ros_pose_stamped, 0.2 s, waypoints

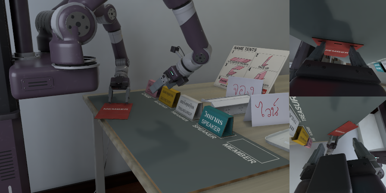R 426 -37 158, -30 69 -66, -93 -37 3, 94. L 352 262 30, -33 -54 -77, 85 -53 1, 76. Base. Camera -90 -911 400, 43 86 -27, 89 -45 0
right_pose: {position: {x: 0.4259, y: -0.0367, z: 0.1584}, orientation: {x: -0.751, y: 0.514, z: 0.350, w: 0.222}}
right_gripper: {position: 0.0939}
left_pose: {position: {x: 0.3518, y: 0.2618, z: 0.0301}, orientation: {x: 0.825, y: 0.453, z: -0.293, w: 0.167}}
left_gripper: {position: 0.0755}
base: {forward: 0.0000, left: 0.0000, turn_left: 0.000}

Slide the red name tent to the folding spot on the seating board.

right_pose: {position: {x: 0.4262, y: -0.0367, z: 0.1582}, orientation: {x: -0.750, y: 0.515, z: 0.351, w: 0.223}}
left_pose: {position: {x: 0.3459, y: 0.2396, z: 0.0272}, orientation: {x: 0.841, y: 0.422, z: -0.303, w: 0.154}}
left_gripper: {position: 0.0757}
base: {forward: -0.0001, left: 0.0000, turn_left: 0.000}
